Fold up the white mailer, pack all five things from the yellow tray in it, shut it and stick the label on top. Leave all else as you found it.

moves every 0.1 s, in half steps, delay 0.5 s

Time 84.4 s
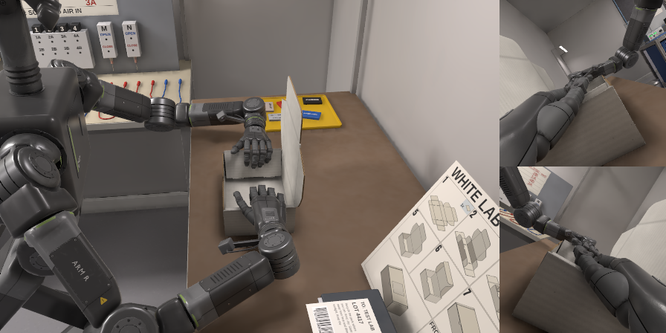C533 R503671453485576564501436577000t564596580i523580605m505584611r487578606l468569591e448659366 L500671504492575435492565576000t562401576i523421604m504417610r487424605l468430591e430656563

L496536499t504509509
L497538500l500502499
Rt504496504 L497532500t504510510
L497520500t505511510
L497512500t503504504i499513491m501516491r501514491
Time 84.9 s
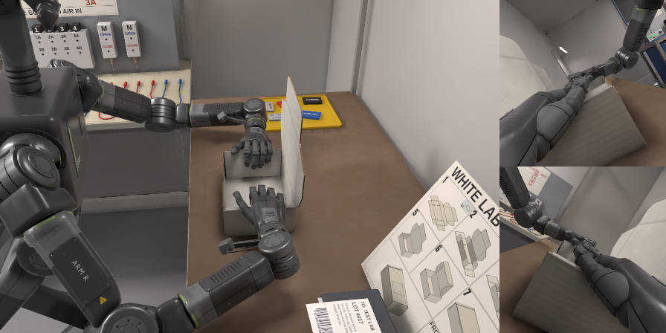C533 R503671453485576564501436577000t564596580i523580605m505584611r487578606l468569591e448659366 L500671503491575434492565576000t563401576i523422604m504418610r487424605l469435589e431656563

Rt504495504 L497510500t502502501i499522480m501525479r501523479
Rt501497503 L497508500i499521478m500524476r501522476
L499502502t502501501i500502498m499502498r501502498l501502498
Rt497499503 L500498503i500501498m499501498r501501498l501503498
Li499501498m500501498r500501498
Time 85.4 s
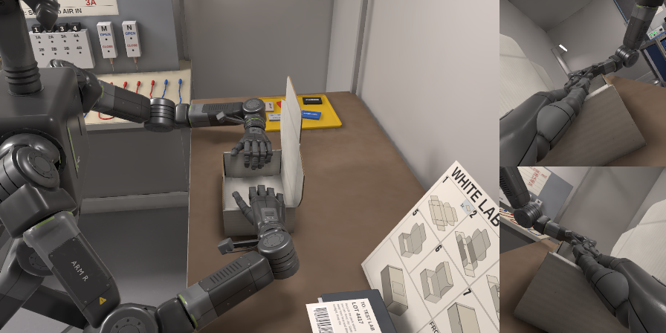C533 R503671453485576564501436577000t567595580i523580605m505584611r487578606l468569591e448659366 L500671503492576435491564576000t562404580i523422604m504418610r487424605l469437588e430656563

Li499502497m500502497r500502497l500503498
Rt502495504 L502500501i500502497m500502497r500502497l500503498
Rt503495504 Li500502497m499502497r500502497l500503498
Ll500502498
Rt505494504
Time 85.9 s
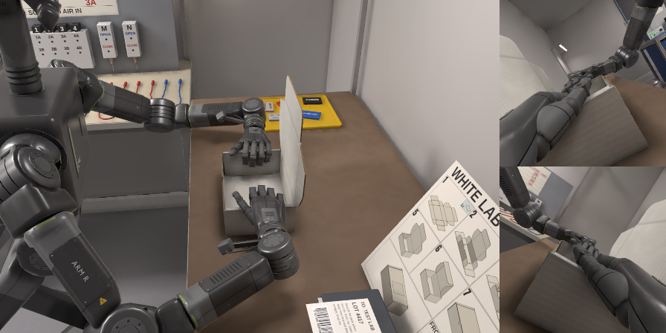C533 R503671453486576564501436577000t564596579i523580605m505584611r487578606l468569591e448659366 L499670503492576435492564576000t566404579i523440589m505440593r488443590l470440586e430657563

L502498504m500502497
Li500502498
hold
Rt505494504 L501498506i500502498m500502497l500501499
Lr500501498
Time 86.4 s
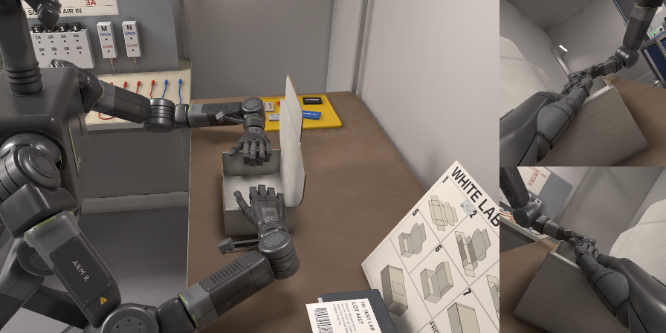C533 R503671453485576564501436577000t563596580i523580605m505584611r487578606l468569591e448659366 L499671503492576435492564576000t566404579i522442587m505443588r487445587l470443583e430657563

hold
Li500502497
L501498508
Rt505494504 L501496508l501501499
Lr501501498
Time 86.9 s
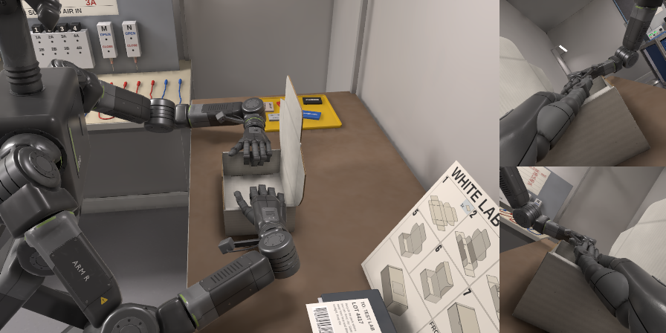C533 R503671453485576563501436577000t563596580i523580605m505584611r487578606l468569591e448659366 L499670502492576435492564576000t566404579i522443586m505444587r487446586l470444582e430657563

hold
L501500508r501501498l500501499
Rt505495504 L503504510503498500500r500501498
L501510511506498499500m500502497
Rt505495504 L501514511506498499500l500501499
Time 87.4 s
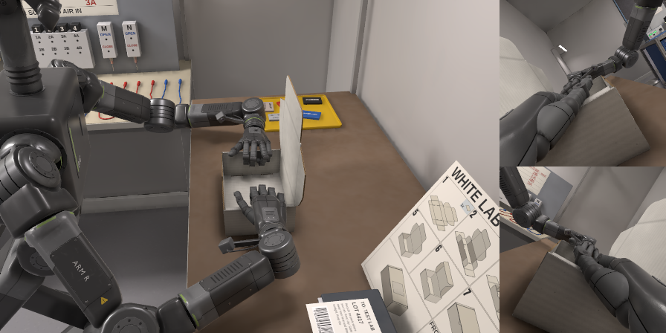C533 R503671453485576563501436577000t564596580i523580605m505584611r487578606l468569591e448659366 L499670502492576435492564576000t566404579i522443586m505444587r487446586l470444582e430657563

Rt504495503 L501518511506498499500
Rt503495503 L503522512506498499500r500502498
Rt502496503 L503526512l500501499
Rt505494504 L501528511i500502497m500502497
L501530511
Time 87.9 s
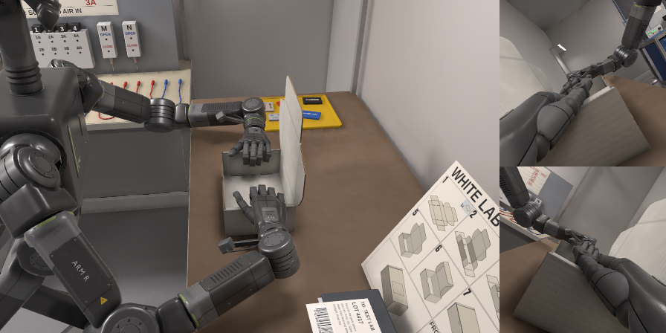C533 R503671453485576563501436577000t565595580i523580605m505584611r487578606l468569591e448659366 L499671502493577436493563577000t566404579i522443586m505444586r488446585l470445581e430656563

L502532514e492504507
L500534513502496501500m500502497l500501499
hold
hold
Rt505494503 L503532512t500502503i500502498m500502498r500501498
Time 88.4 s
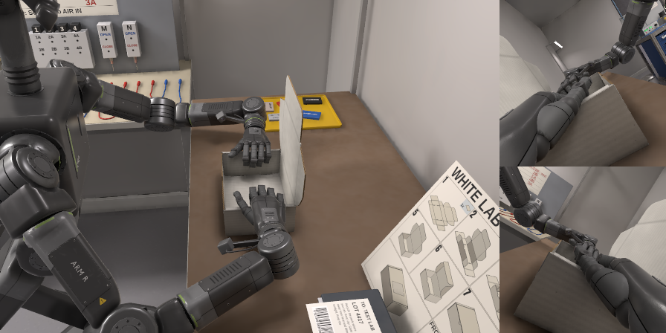C533 R503671453486576563501436577000t564596580i523580605m505584611r487578606l468569591e448659366 L499671502492579439493561579000t566402577i522443585m505444585r488446584l470446580e431656563

L503530512i500498504m500498506r500498504l500498502
Lt500502503i500489514m500487518r500488515l499495507
L501528511t500502503i500483519m500479524r499480520l498488510
Rt507493504 L501524506t500502503i501481515m500481517r499484514l498492506
L502520504496498499500t499503505i501487507m500488507r499489506l499493504
L502518504i501492502m500490504r500493503l499493503
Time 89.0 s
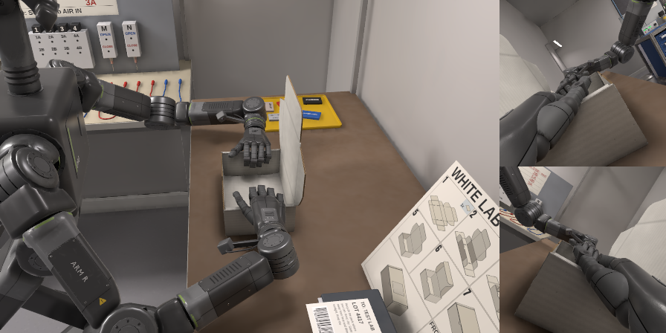C533 R503671453485576563501436577000t563596580i523580605m505584611r487578606l468569591e448659366 L499672503492579439493560580000t566402576i522443584m505443585r488446584l470446580e431655564

L500516503493500499500t499504506m500493503l499492503
L502514501t500505506l499496501
L502512501496500499500t501506507l500501499
L502512501496500499500t502507507
L499510502494500498500t501506508
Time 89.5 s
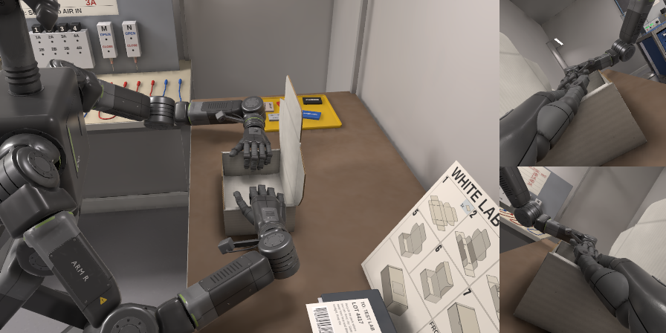C533 R503671453485576564501436577000t564595580i523580605m505584611r487578606l468569591e448659366 L499672503493579439492560579000t564400574i523422604m505422608r487426604l469434590e430655564

R497510500 L499506502t501506507l500501500
R497504500 L499502502t502506507
R497498500 L500498500498500499500t502504505
R496490502498500496500e502490491 L500492500500500500500
R495472496487498494500t504497502 L498474506513502500500t502503503
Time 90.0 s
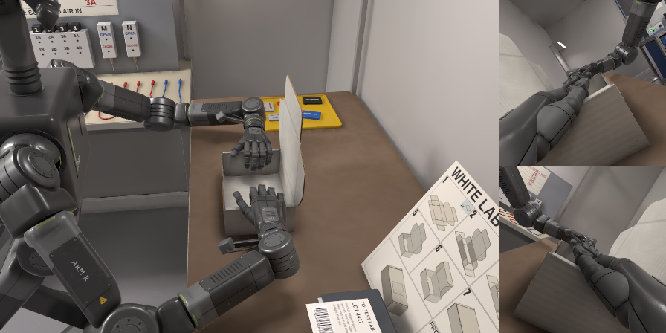C533 R503671453485576564501436577000t565595580i523580605m505584611r487578606l468569591e448659366 L500671503493577437491563578000t562402578i523420604m505416611r487422606l468430591e430656564

R493454489474496495500t504498500 L494454511527504498500
R492442484468496495500t497504497 L492442514534504499500t501498496
R489442479465496496500t494505497 L488442518536504500500t500496494
R480444464462496496500t494505497 L478444534536504500500
R471446449464496497500 L466446547536504500500
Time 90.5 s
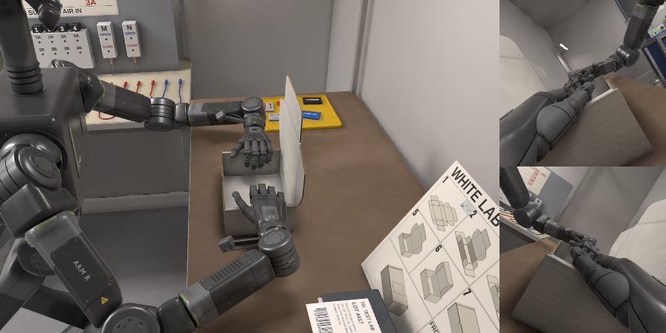C533 R503669454485577562501438578000t569591583i523580605m505584611r487578606l468569591e450657364 L500669502493577437491562578000t564408585i523420604m505416611r487422606l468431591e430655565

R465450441467498497500 L458450553533502500500t500499499e489446543
R465458444470498496500 L459458552530502501500
R472470458476496499500 L466470542523502500500
R483480474484496500500 L478480528514502501500
R490490487 L492490514509502502500
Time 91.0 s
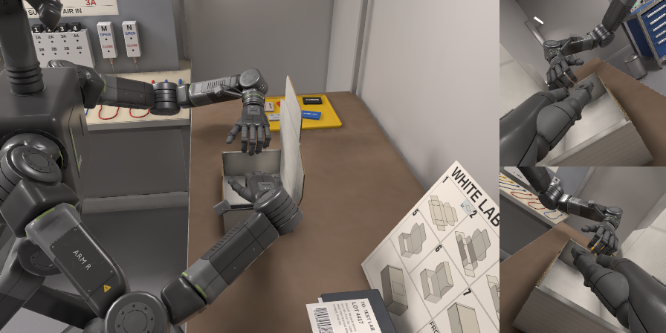C533 R501657447487592538496461592000t566594580i523580605m505584611r487578606l468569591e455644360 L498657508491592461494539592000t565405581i523420604m505416611r487422606l468431591e433644570

R497494495497500500500 L496496505
hold
hold
hold
hold
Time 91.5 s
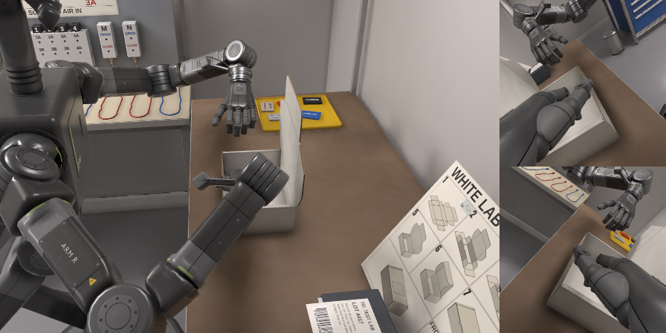C533 R494648434488598514493485599000t565595580i523580605m505584611r487578606l468569591e455634353 L489648520491598484496516599000t565405580i523420604m505416611r487422606l468431591e430633579

R497500500 L497498500
R494498501 L496498502
hold
R496498499
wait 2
B500502498
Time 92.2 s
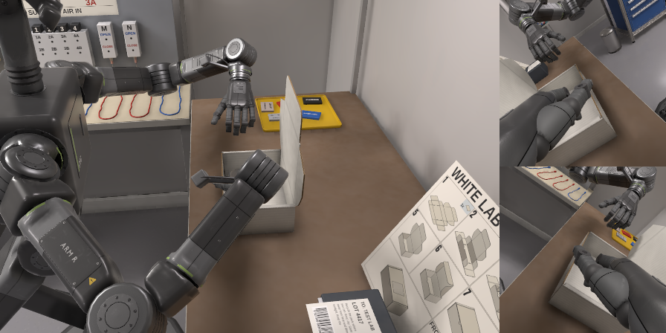C533 R493648433488598513493486599000t565595580i523580605m505584611r487578606l468569591e454633353 L488648521490598486497514599000t565405580i523420604m505416611r487422606l468431591e430633579

B500510492
B500521483
B501533474
B501543466
B501551459
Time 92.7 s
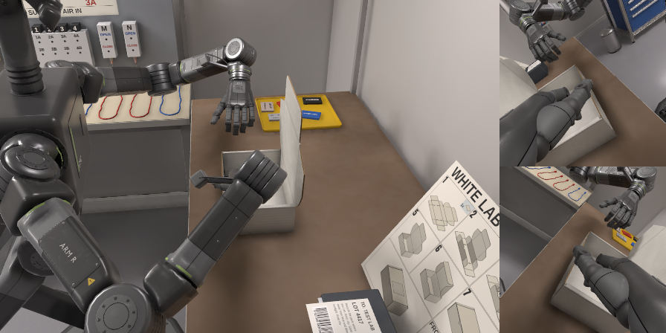C533 R493648433488598513493486599000t565595580i523580605m505584611r487578606l468569591e454633353 L488648521490598486497514599000t565405580i523420604m505416611r487422606l468431591e430633579

B502557454
B503560452
B503562450
B502560451
B502558453
